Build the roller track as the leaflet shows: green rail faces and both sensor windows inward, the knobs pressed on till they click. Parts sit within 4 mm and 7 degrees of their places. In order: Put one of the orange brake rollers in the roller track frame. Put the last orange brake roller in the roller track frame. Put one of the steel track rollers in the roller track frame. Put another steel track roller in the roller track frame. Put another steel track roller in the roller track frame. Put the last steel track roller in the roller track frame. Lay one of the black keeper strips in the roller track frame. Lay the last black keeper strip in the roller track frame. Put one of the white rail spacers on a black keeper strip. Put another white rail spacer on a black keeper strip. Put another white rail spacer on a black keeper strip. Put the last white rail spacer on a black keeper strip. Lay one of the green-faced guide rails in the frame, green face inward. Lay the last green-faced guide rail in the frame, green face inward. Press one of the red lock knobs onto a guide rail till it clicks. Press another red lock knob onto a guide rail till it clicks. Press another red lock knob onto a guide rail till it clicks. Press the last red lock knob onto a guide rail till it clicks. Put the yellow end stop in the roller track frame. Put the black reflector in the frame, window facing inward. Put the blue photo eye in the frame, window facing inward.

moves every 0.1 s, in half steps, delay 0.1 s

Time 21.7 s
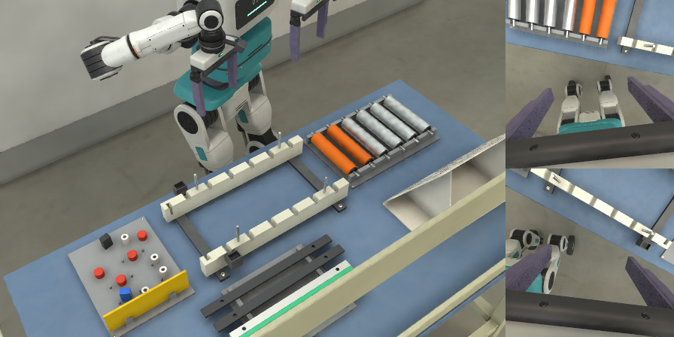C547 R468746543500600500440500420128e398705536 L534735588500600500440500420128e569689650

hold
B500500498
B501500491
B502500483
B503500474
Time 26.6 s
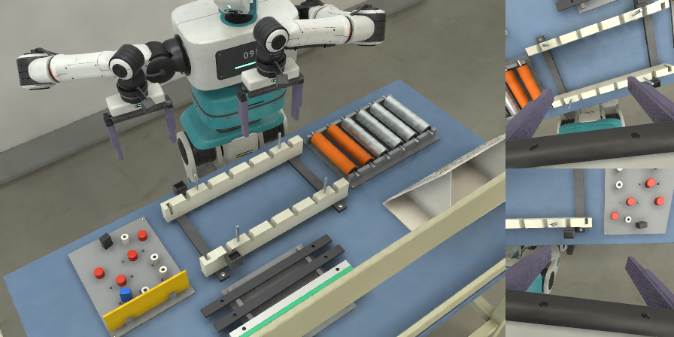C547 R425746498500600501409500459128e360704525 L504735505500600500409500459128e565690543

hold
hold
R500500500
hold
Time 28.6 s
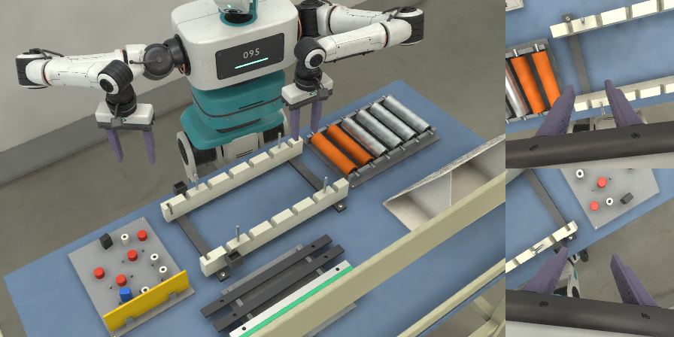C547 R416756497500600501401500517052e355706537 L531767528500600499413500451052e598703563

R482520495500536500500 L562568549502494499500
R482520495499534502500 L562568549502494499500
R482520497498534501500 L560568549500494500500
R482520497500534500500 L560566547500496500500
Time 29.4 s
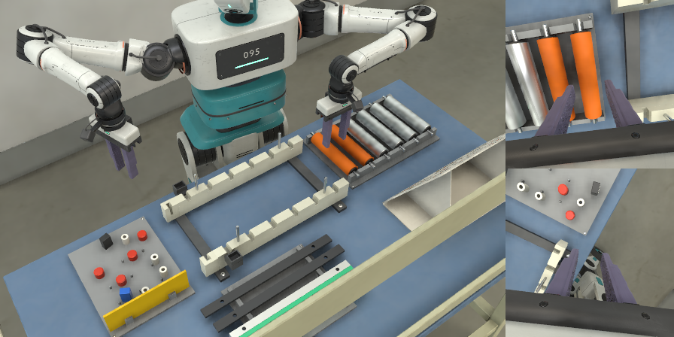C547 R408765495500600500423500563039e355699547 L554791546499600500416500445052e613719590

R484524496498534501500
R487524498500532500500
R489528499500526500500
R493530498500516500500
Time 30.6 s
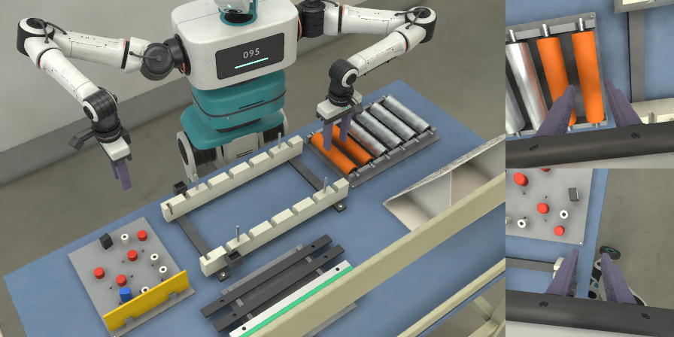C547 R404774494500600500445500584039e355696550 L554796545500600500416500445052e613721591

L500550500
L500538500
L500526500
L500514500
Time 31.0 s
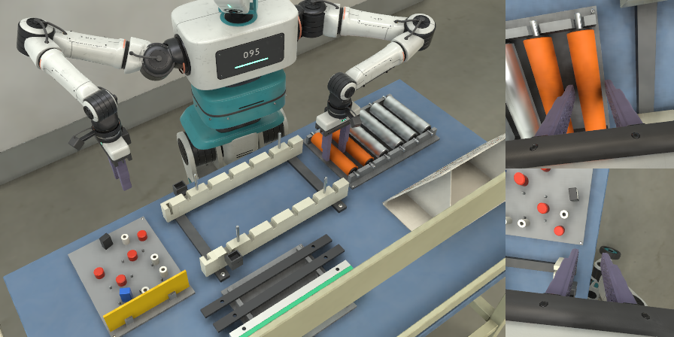C547 R404774494500600500445500584039e355696550 L554806545500600500416500445052e613726590

hold
hold
L500498500500500500478
hold
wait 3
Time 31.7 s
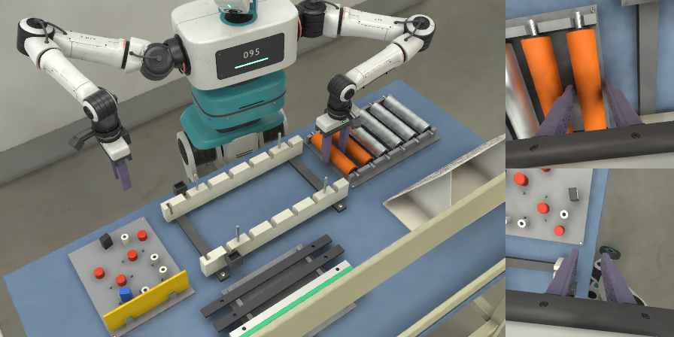C547 R404774494500600500445500584039e355696550 L554807545500600500416500445039e613727590

hold
L499498498
L499480498
L499458498
L500438500
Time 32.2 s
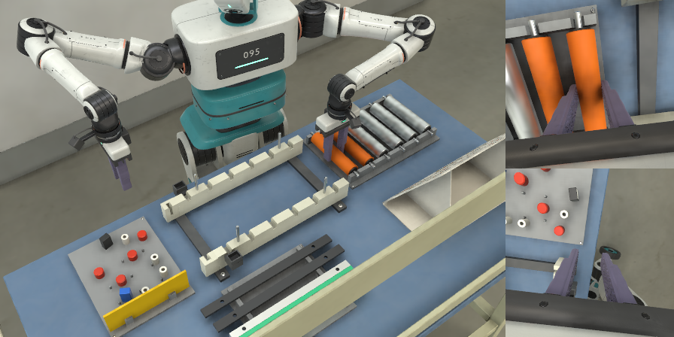C547 R405774494500600500445500584039e355696550 L554804545500600500416500445039e613725590

L501428502e502464508
L500440500e501468504
L500458500e498476501
L500478500
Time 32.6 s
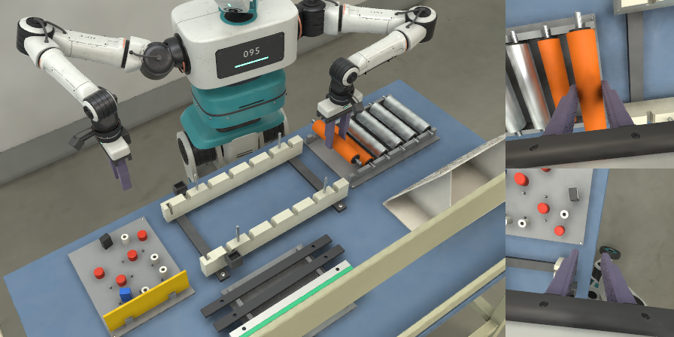C547 R405773494500600500445500584039e355696550 L554792545500600500416500445039e613720591

hold
hold
hold
L495474497
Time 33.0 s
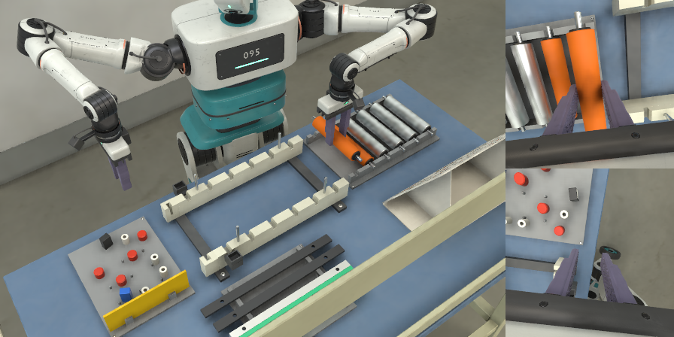C547 R405773494500600500445500584039e355696550 L554789545500600500416500445039e613718591

L487446491
L470434475
L449434461
L430450447
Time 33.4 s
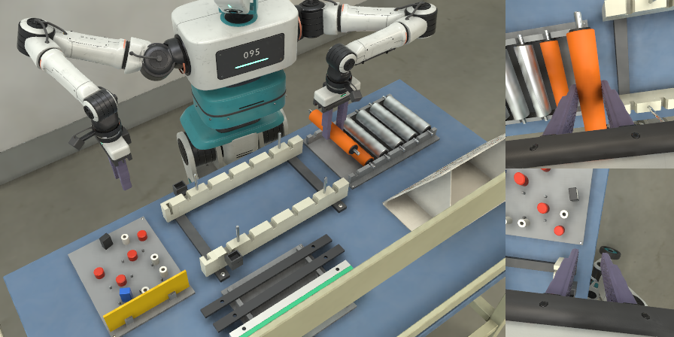C547 R405773494500600500445500584039e355696550 L547776540500600500416500445039e610712581

L422468439e449468404
L419484438e442476409
L417494437e435484413
L417502437e433494420
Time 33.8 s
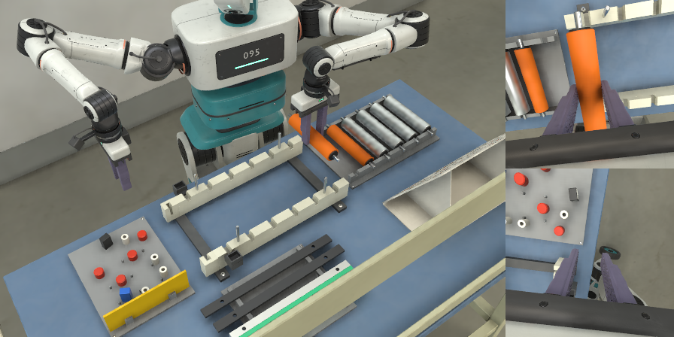C547 R405773494500600500445500584039e355696550 L530772527501600501416501445039e596706560

L417508437e429498427
L417516437e427504434
L422528439e427510442
L432548447
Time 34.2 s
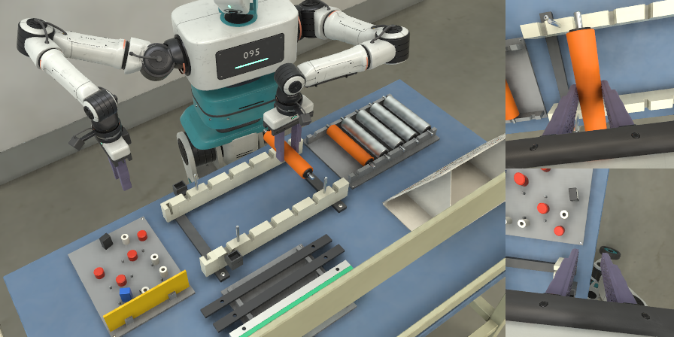C547 R404774494500600500445500584039e355696550 L514775514501600501416501445039e583707547

L445564456
L469568472
L488566489
L499560498
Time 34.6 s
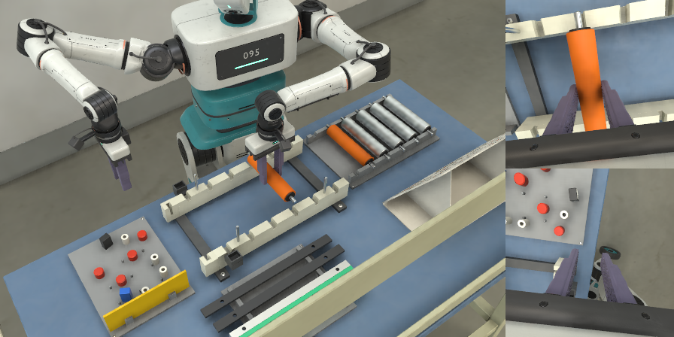C547 R404774494500600500445500584039e355696550 L503791506501600501416501445039e571715538

L502550499
L502534499
L500520500
L500510500
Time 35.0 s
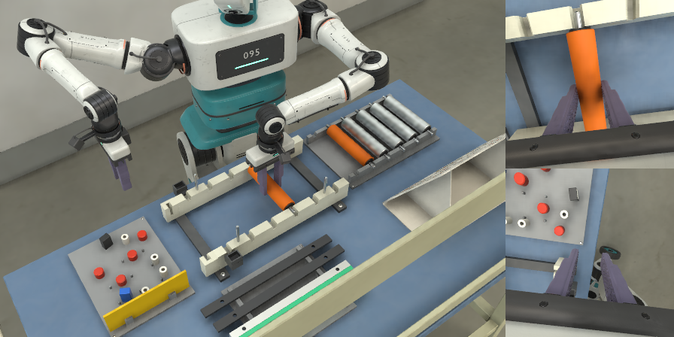C547 R405774494500600500445500584039e355696550 L504799506500600500416500445039e571720538

hold
hold
L500502500500500500514
L500502500500500500513
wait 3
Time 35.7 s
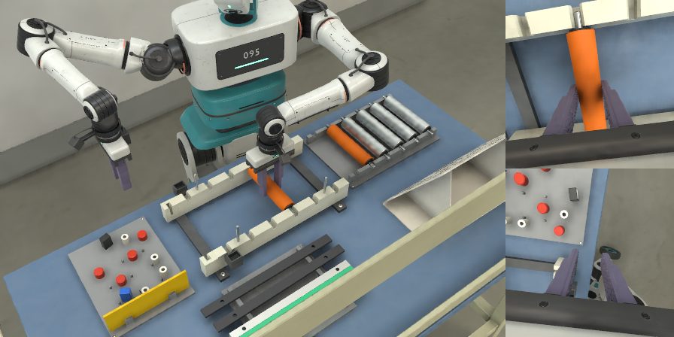C547 R404774494500600500445500584039e355696550 L504800506500600500416500445047e571720538

hold
L500484500
L500454500
L506434505
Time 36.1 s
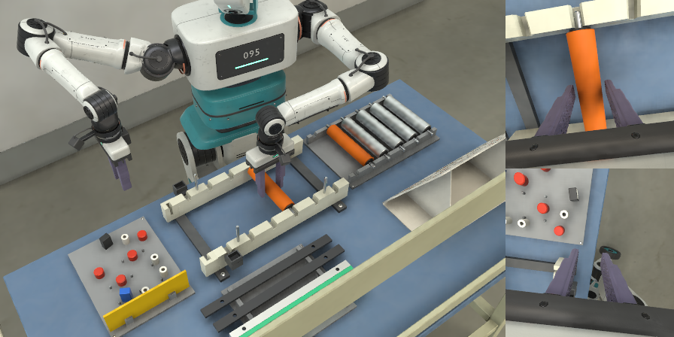C547 R404774494500600500445500584039e355696550 L504797506500600500416500445052e571718538

L514430511
L534444525
L561466545
L578484559
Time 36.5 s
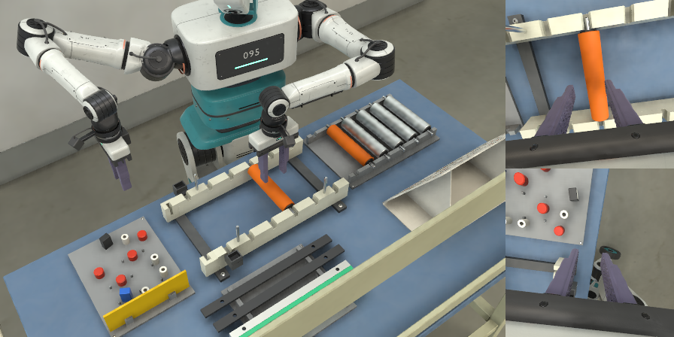C547 R404774494500600500445500584039e355696550 L509784511500600500416500445052e580711544

L583498563e581492564
L583506563
L583512563
L585516563
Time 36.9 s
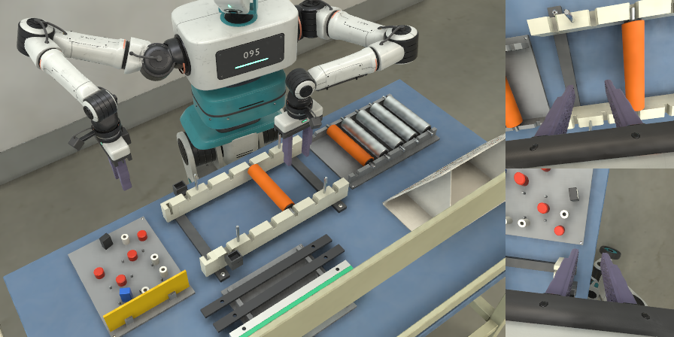C547 R404774494500600500445500584039e355696550 L527783524500600499416500445052e597711559

L585518563
L583518561
L581518562502500499500
L583518563e543512619
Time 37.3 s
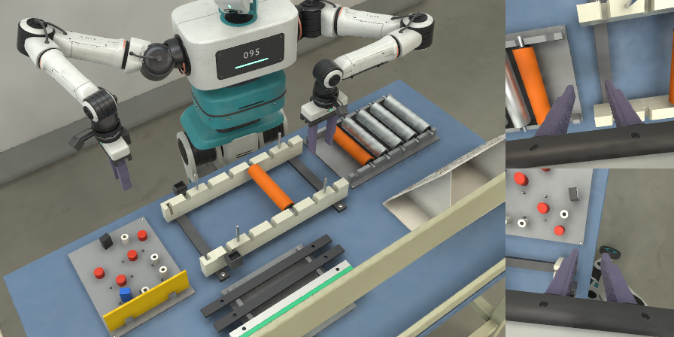C547 R405774494500600500445500584039e355696550 L546787538500600499416499445052e610716582

L583518563
L575516557
L564514548
L543510533
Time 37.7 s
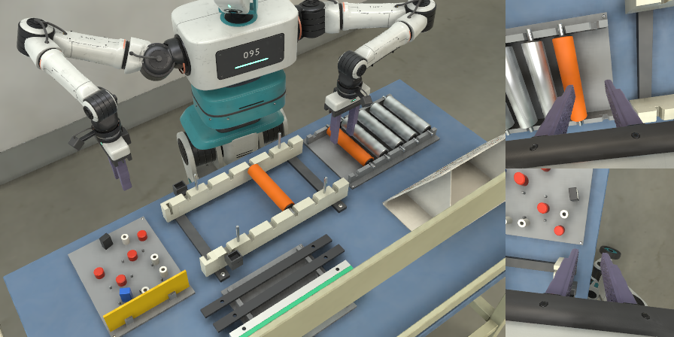C547 R405774494500600500445500584039e355696550 L561791550499600499416499445052e615719603

L518504513
L504500501
hold
hold
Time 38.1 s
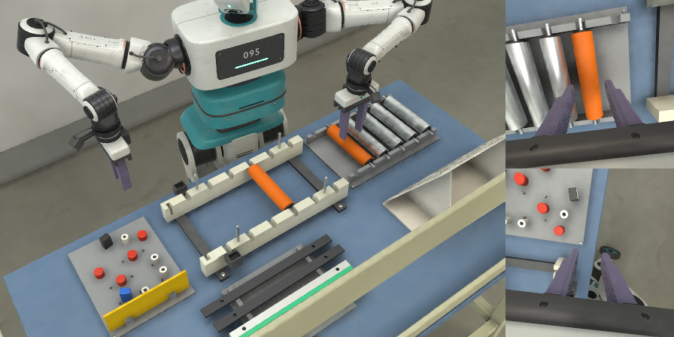C547 R404774494500600500445500584039e355696550 L567792554500600500416500445052e615720612

L501526498
L503552497
L502558499
L500550500
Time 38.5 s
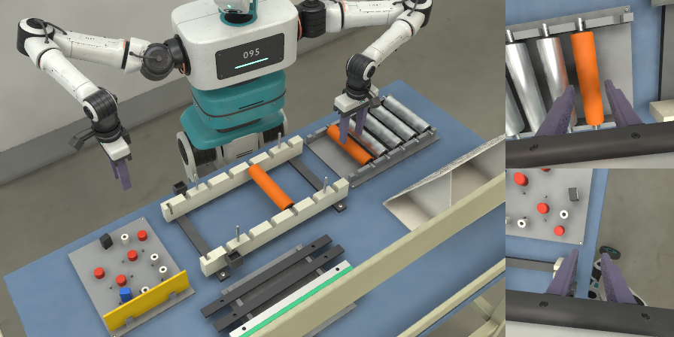C547 R404774494500600500445500584039e355696550 L567799554500600501416500445052e615723611

L500538500
L500526500
L500512500
L500504500
